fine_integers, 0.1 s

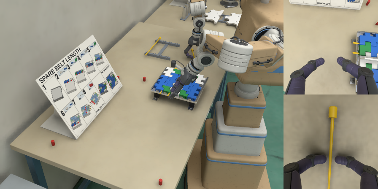R 272 -246 861, 0 0 -100, -99 -15 0, 16, tips 0 -17 130, 0 16 130. L 387 289 1004, 49 -7 -87, -13 -99 0, 28, tips 0 22 146, 0 -22 146. Base. Camera 384 1375 1830, 10 -78 -61, -99 -12 0
27245,-24614,86071,-23804,20453,-25,1574,0,-1666,13001,0,1569,13027,38703,28889,100351,29956,-2022,7980,2753,0,2235,14615,0,-2177,14617,0,0,0

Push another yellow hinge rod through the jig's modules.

27240,-24613,85948,-23799,20453,-22,1621,0,-1712,13018,0,1590,13049,38705,28894,100350,29947,-2019,7983,2774,0,2271,14566,0,-2213,14626,1,-1,-2
